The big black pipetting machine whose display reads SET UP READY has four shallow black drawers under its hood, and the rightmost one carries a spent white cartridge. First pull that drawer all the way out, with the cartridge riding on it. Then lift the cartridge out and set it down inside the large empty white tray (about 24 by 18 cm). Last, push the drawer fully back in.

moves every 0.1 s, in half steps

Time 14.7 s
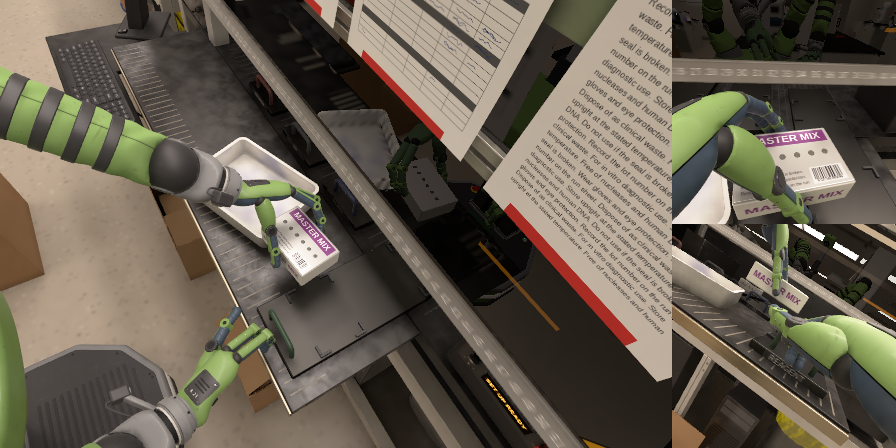C555 R480682298535585540557447563000t573612591i522580622m504584630e424563225 L496654347545582465429509430087t514508647i523406644m506405644e368566339

L425496619500476500500
L425496619500476500500
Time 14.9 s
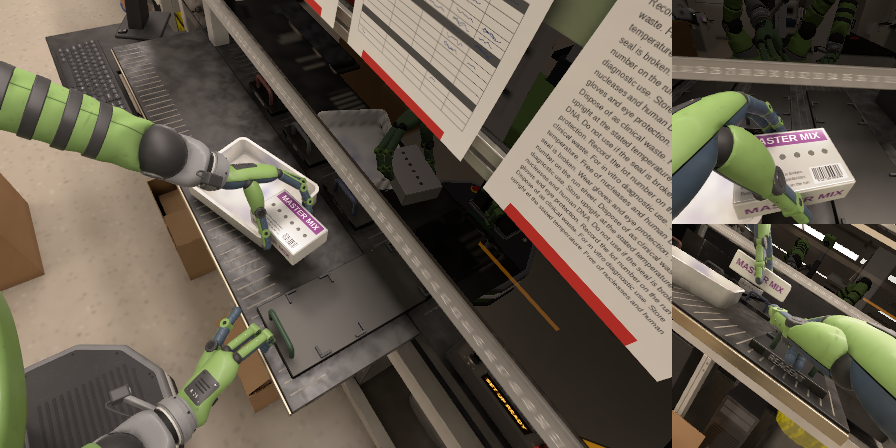C555 R480682298535585540557447563000t573612591i522580622m504584630e424563225 L490654357547582468434508425087t514508647i523406644m506405644e365564339

L426498616500478500500
L424502617501480502500
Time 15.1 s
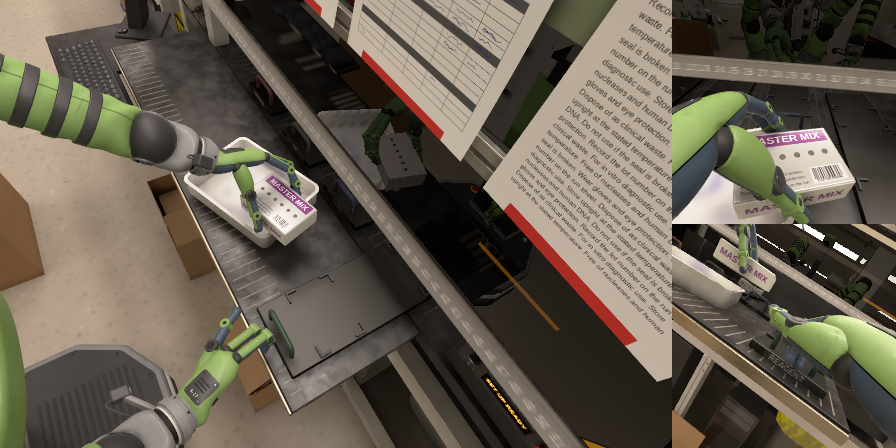C555 R480682298535585540557447563000t573612591i522580622m504584630e424563225 L485654366549582471439508421087t514508647i523406644m506405644e362562340

L428508614501484502500
L430516609500488500500
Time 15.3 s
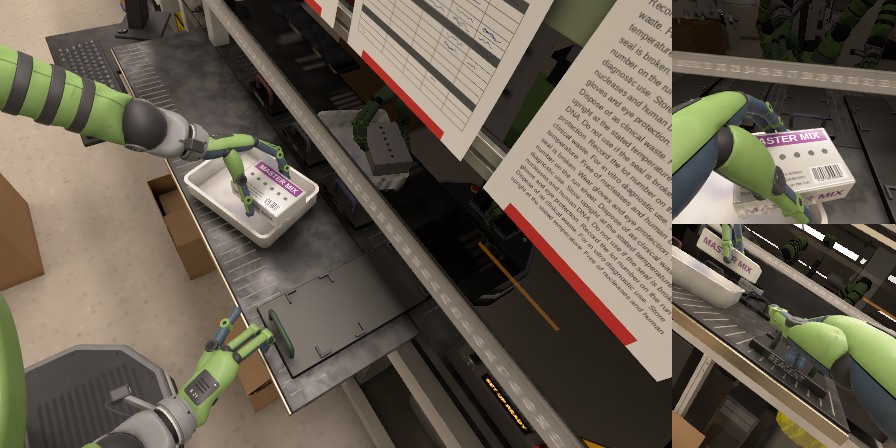C555 R480682298535585540557447563000t573612591i522580622m504584630e424563225 L480654373550582473442508419087t514508647i523406644m506405644e360561342

L440520595e490494539
L453520574t502476504e495498535
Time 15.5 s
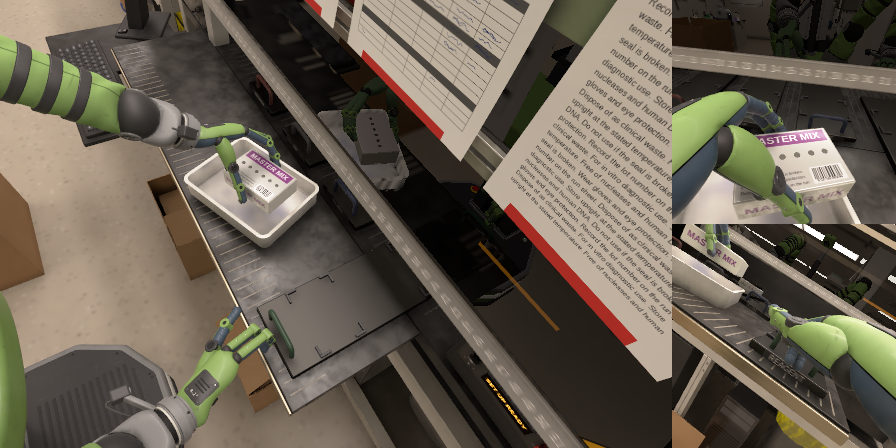C555 R480682298535585540557447563000t573612591i522580622m504584630e424563225 L474656384551582475446508417087t514508647i523406644m506405644e358560345

L467512548e498500526
L483504525e497500518
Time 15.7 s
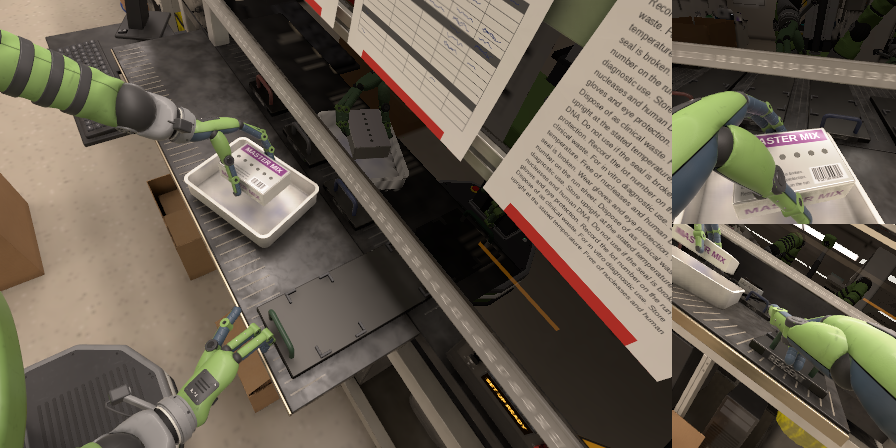C555 R480682298535585540557447563000t573612591i522580622m504584630e424563225 L471658389551582475446508416089t514510646i523406644m506405644e358560348

Le499500509
hold
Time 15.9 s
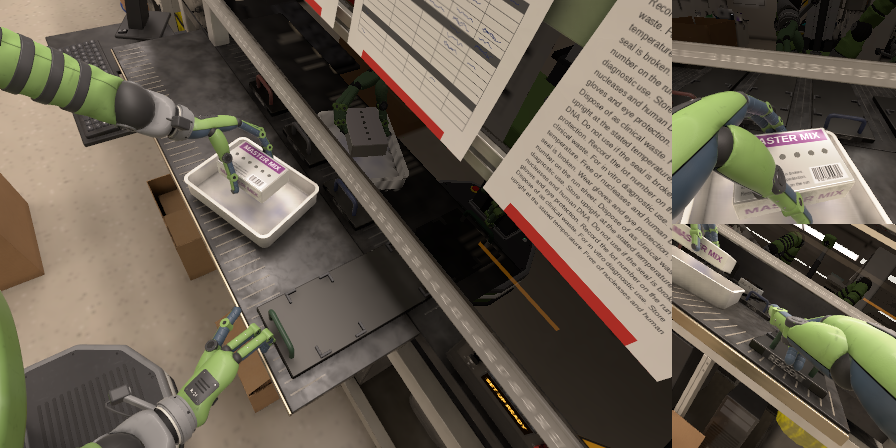C555 R480682298535585540557447563000t573612591i522580622m504584630e424563225 L470658390551582475446508416090t514510646i523406644m506405644e358560349

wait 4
L497498499
hold
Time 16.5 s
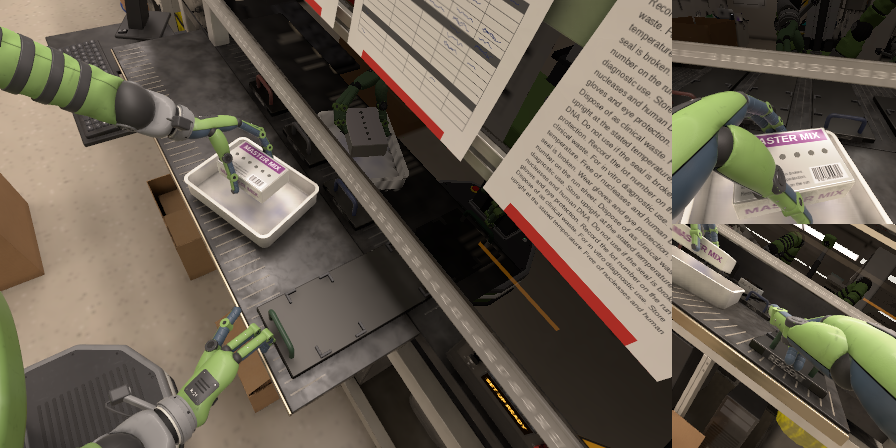C555 R480682298535585540557447563000t573612591i522580622m504584630e424563225 L470658390551582475446508416090t514510646i523406644m506405644e358560349

hold
L494516502t503474505m499513499
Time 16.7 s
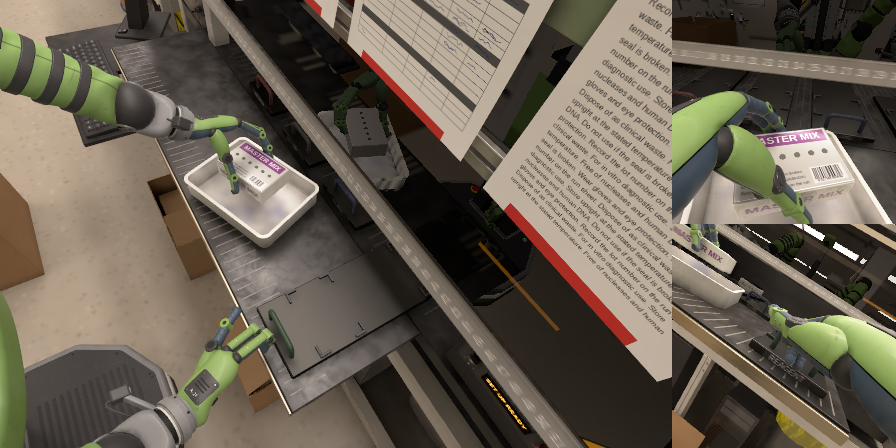C555 R480682298535585540557447563000t573612591i522580622m504584630e424563225 L470658390551582475446508416090t514510646i523406644m506405644e358560348

L492534502
L489558504
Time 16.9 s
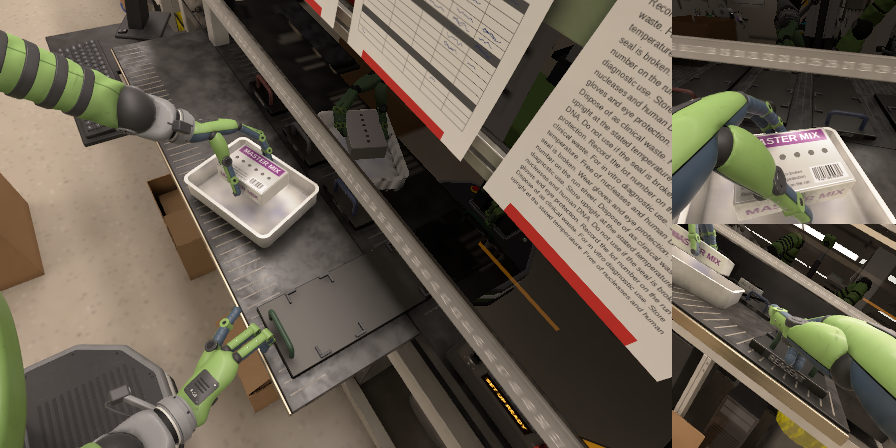C555 R479682298535585540557447563000t573612591i522580622m504584630e424563225 L470661390551582475446508417086t515507647i523406644m506406644e360561348

L489568506
L489566504
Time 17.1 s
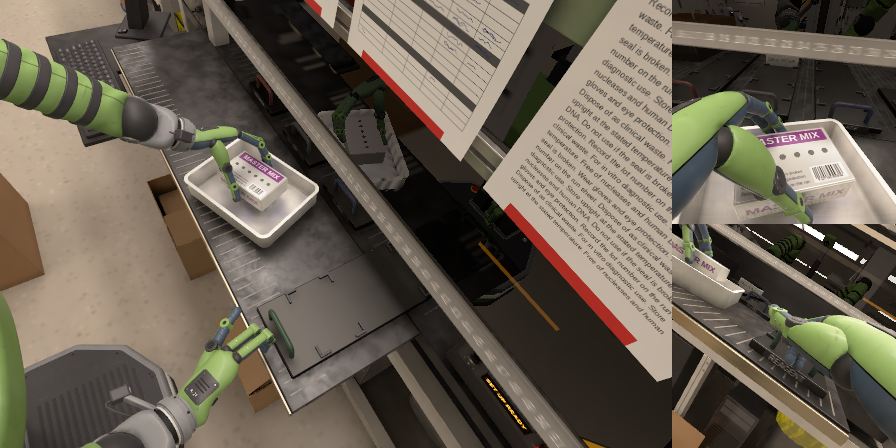C555 R480682298535585540557447563000t573612591i522580622m504584630e424563225 L469666391551582475446508416087t516508647i522406644m505406644e363563346

L490556503
L492542502t500477503
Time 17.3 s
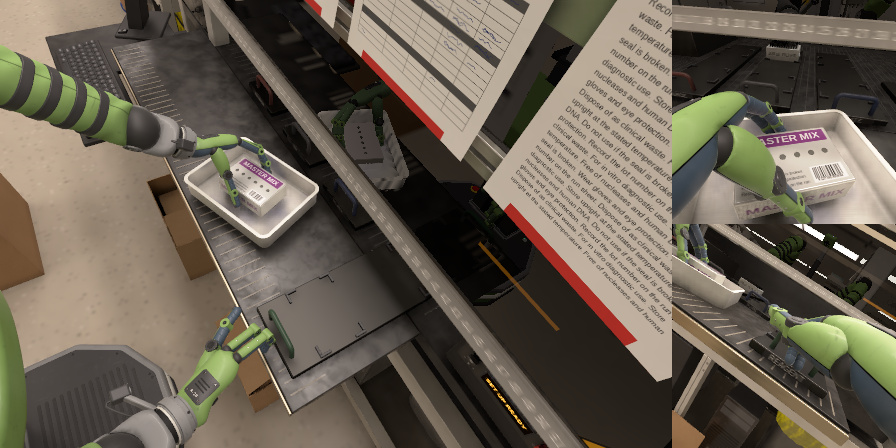C555 R480682298535585540557447563000t573612591i522580622m504584630e424563225 L469672391551582475446508417087t516508647i522406644m505406644e367565345

L494530502
L496518501
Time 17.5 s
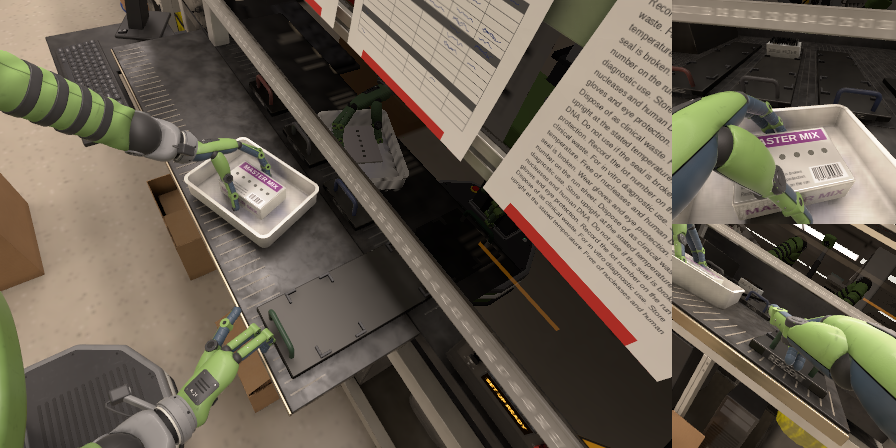C555 R480682298535585540557447563000t573612591i522580622m504584630e424563225 L469674391551582475446508417089t514510646i522406644m505405644e369567344

hold
hold
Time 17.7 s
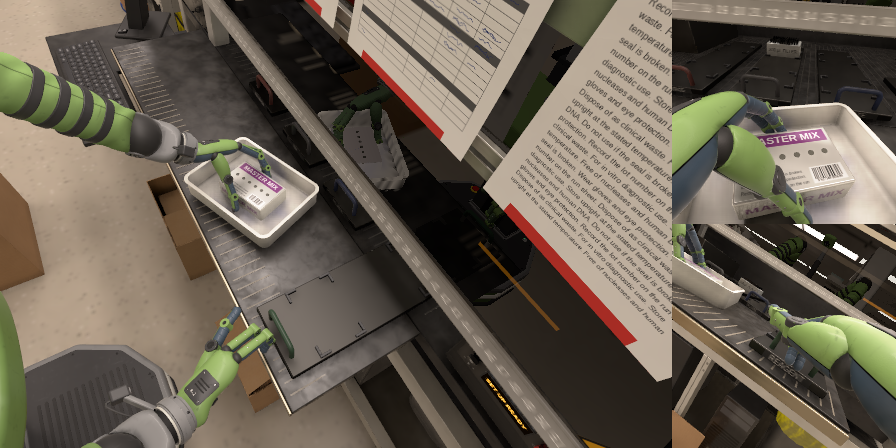C555 R479682298535585540557447563000t573612591i522580622m504584630e424563225 L469675391551582475446509416090t514511646i523406644m506405644e370567344

hold
Lt501487503i499512500m500507499
Lt500500501i499500500m500501500
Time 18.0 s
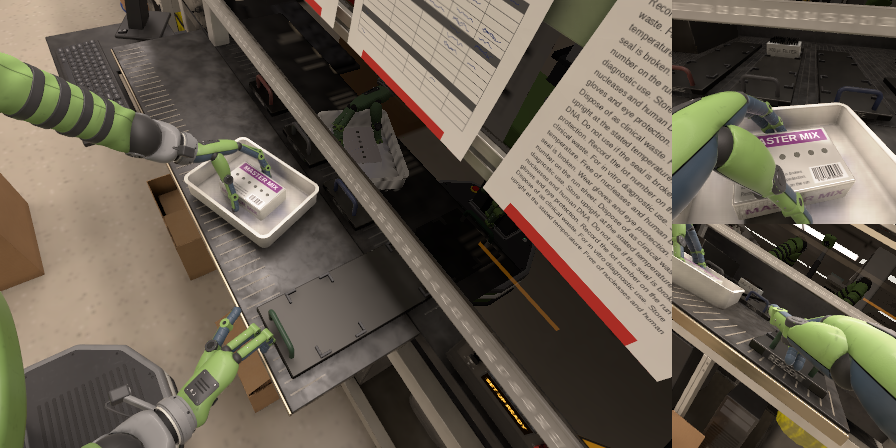C555 R479682298535585540557447563000t573612591i522580622m504584630e424563225 L469675391551582475446509417090t514511646i523406644m506405644e370567344

Lt500501499i500499500m500499500
Lt500502498i500498500m500498500
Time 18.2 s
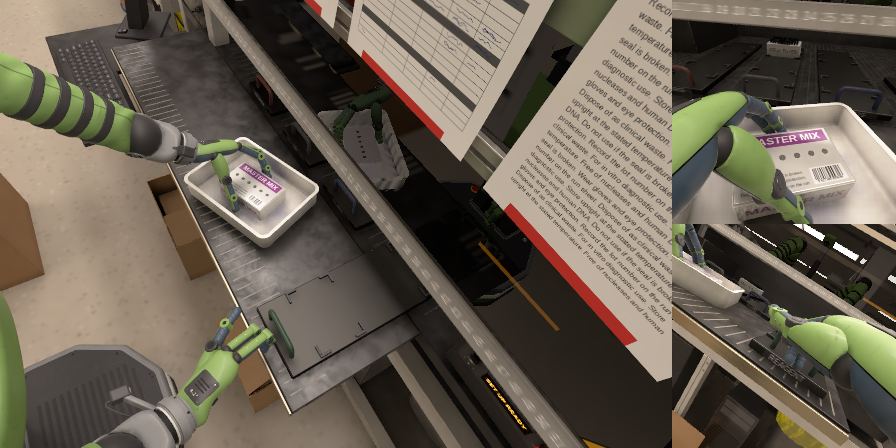C555 R480682298535585540557447563000t573612591i522580622m504584630e424563225 L469675391551582475446509416092t514512646i522405644m506405644e370567344

L497500499t500503498i500498500m500497500
Lt500503499i500498500m500498500
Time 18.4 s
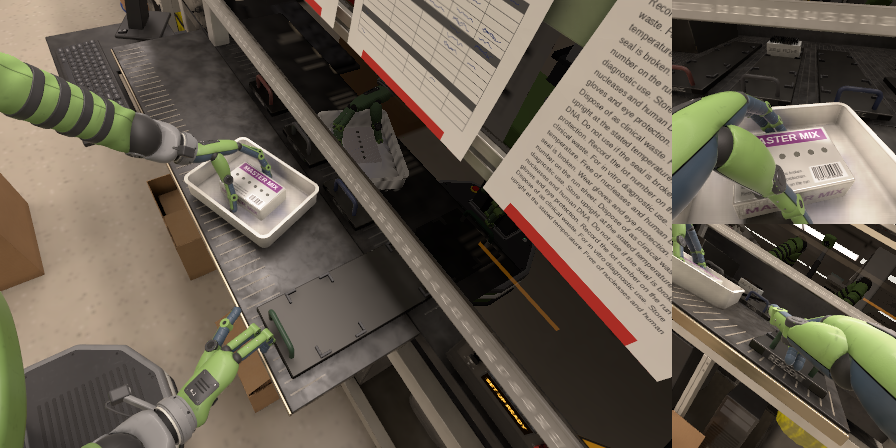C555 R479682298535585540557447563000t573612591i522580622m504584630e424563225 L468675391551582475446508416098t514515644i523403644m506402644e370567344

L498500501t501506500i500492500m500492500
Lt501510498i500490500m500491500
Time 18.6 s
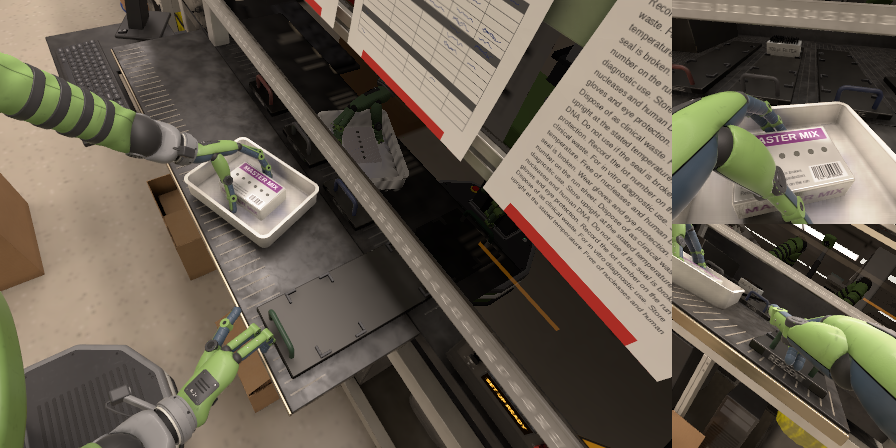C555 R480682298535585540557447563000t573612591i522580622m504584630e424563225 L468676391551582475446508416103t514518644i523400644m506399644e370567344

Lt501507498i500494499
Li500498500
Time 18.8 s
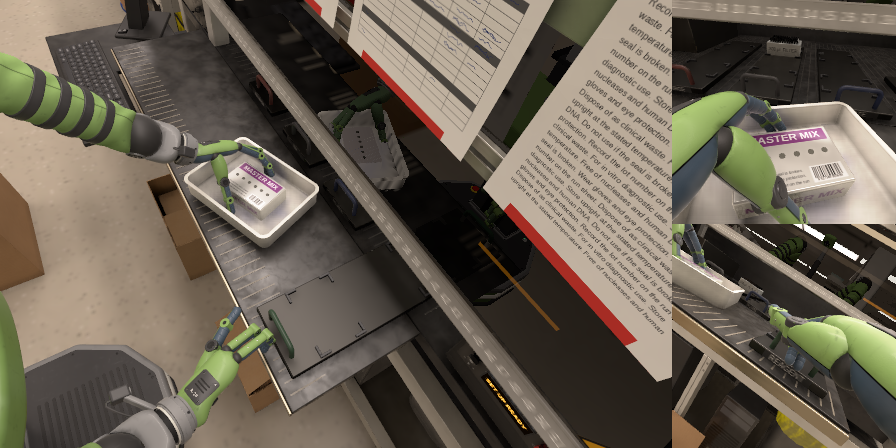C555 R480682298535585540557447563000t573612591i522580622m504584630e424563225 L469676391551582475446508416113t515523643i523394644m506394644e370567344

hold
hold
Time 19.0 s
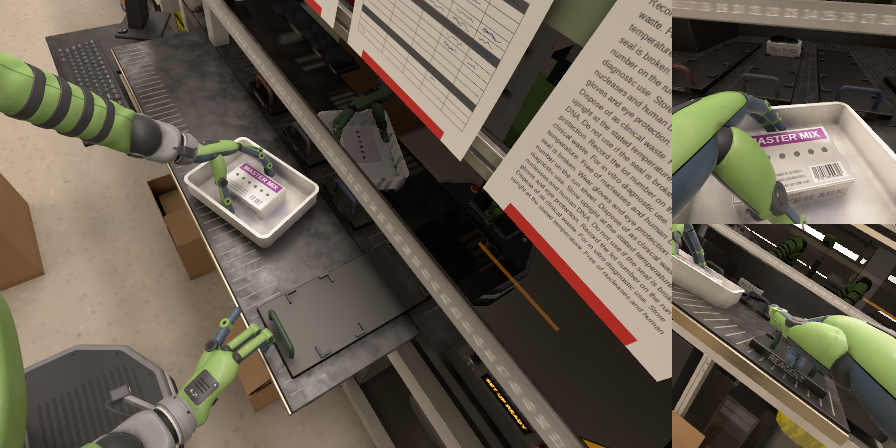C555 R480682298535585540557447563000t573612591i522580622m504584630e424563225 L469676391551582475446508416116t515524642i523393644m506393644e370567344

R504498505 L498486501
R514498512500502500500 L498462501
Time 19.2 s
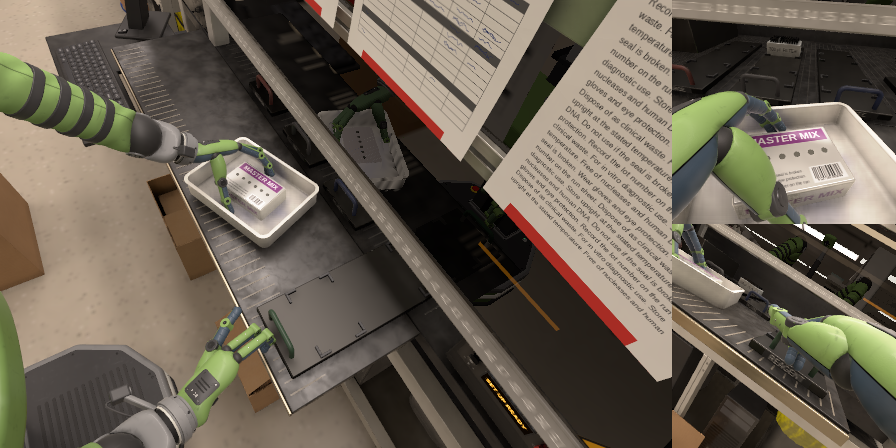C555 R480682298535585540557447563000t573612591i522580622m504584630e424563225 L469675391551582475446508416116t515525642i523393644m506393644e370567344

R530498522499504498500 L496430499
R545498534501508497500 L490398501
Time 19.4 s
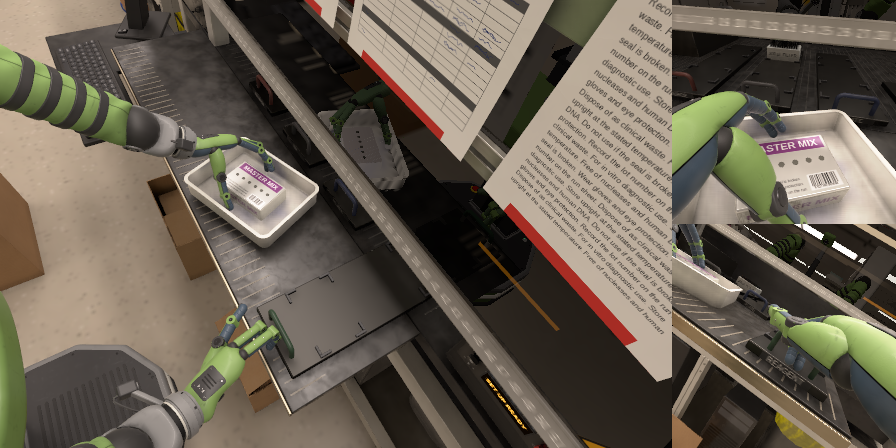C555 R482682299535585539557447563000t573612591i522580622m504584630e425563226 L469671391551582475446508416116t515525642i523393644m506393644e367565345

R563500547503512495500 L484382501
R583500561504518494500 L475376502
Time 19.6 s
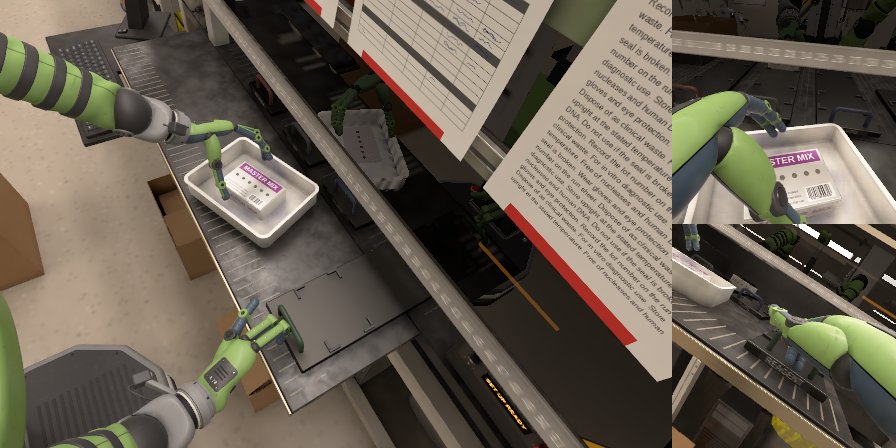C555 R488682303538584539559446560000t573612591i522580622m505583629e428565229 L467660391551582475446509416116t515525642i523393644m506393644e359561348

R599500573506522492500m500501500 L471392501
R610500580508524491500 L471414501
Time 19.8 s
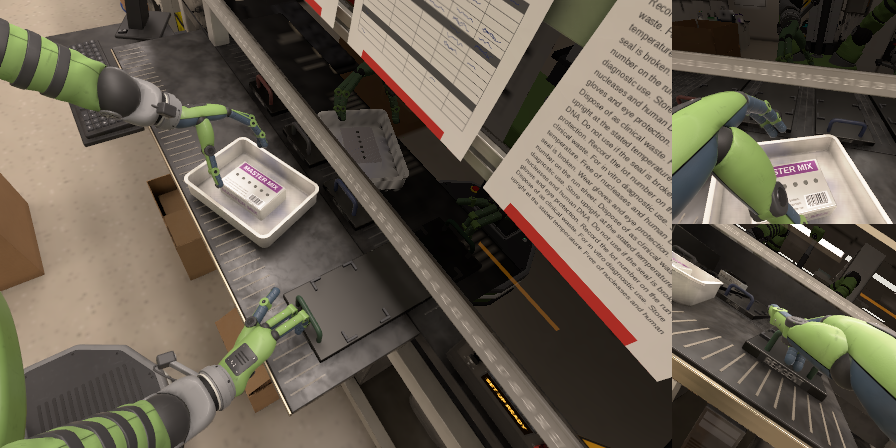C555 R496682309542583538561444556000t573612591i522580622m505582629e432567233 L465651391551582475446509416116t515525642i523393644m506393644e351557351

R615500583508524491500m500502501 L477442501
R615500583508524491500
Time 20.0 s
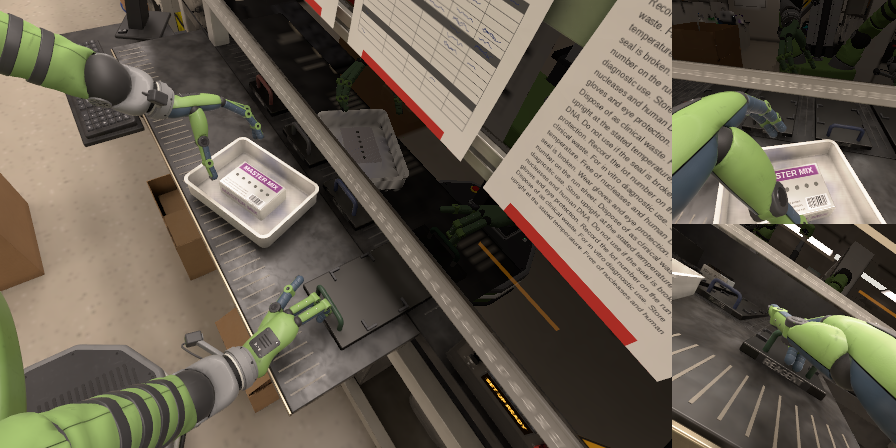C555 R504682314545581537563442552000t573612591i522580622m505582629e436571239 L464647391551582475446509416116t515525642i523393644m506393644e345554353

R615502583507522489500 L494486500
R614502581507520489500
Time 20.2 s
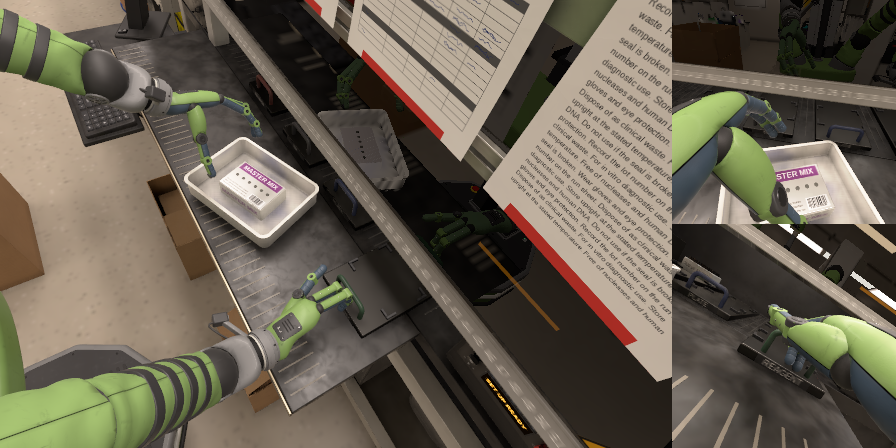C555 R516683323550579535565439545000t573612591i522580622m505582630e440574246 L463646392551582475446508416116t515525642i523393644m506393644e344554354

R608502574507514489500m500503500
R599500565507508489500
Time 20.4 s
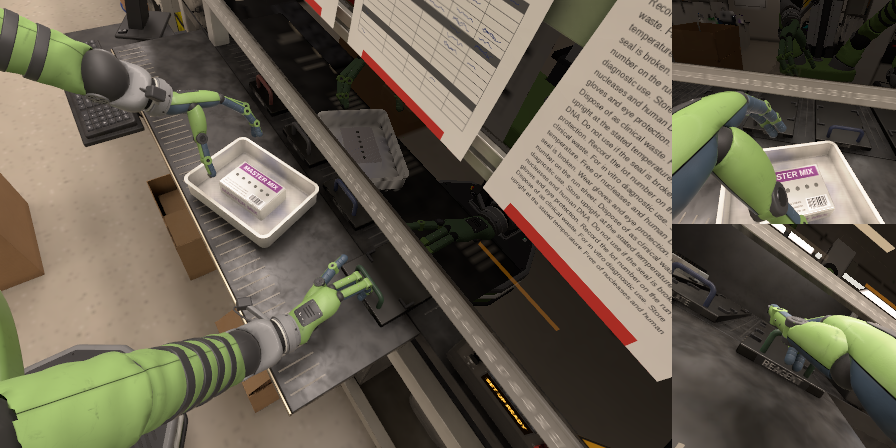C555 R525683329554577534565436541000t573612591i522580622m505583630e444579252 L463646392551582475446508416116t515525642i523393644m506393644e344554354

R580498552
R564498540504502492500
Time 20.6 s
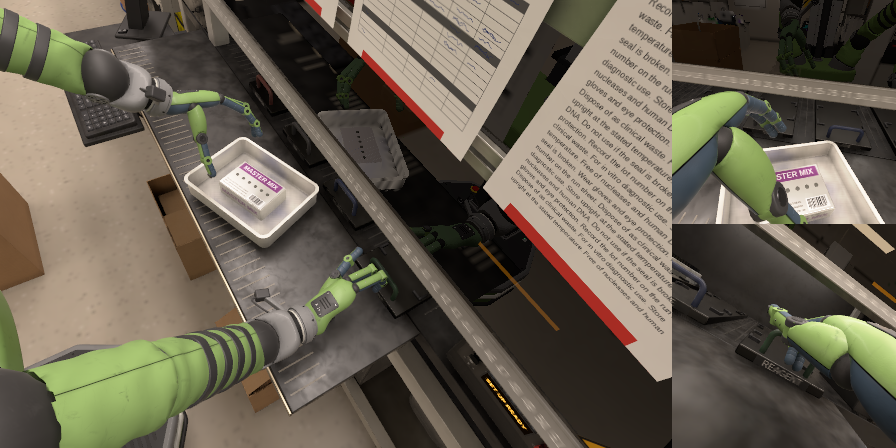C555 R532683333556575535564434540000t573612591i522580622m505583629e447583256 L463646392551582475446508416116t515525642i523393644m506393644e344554354

R548496533
R540498527m499503501
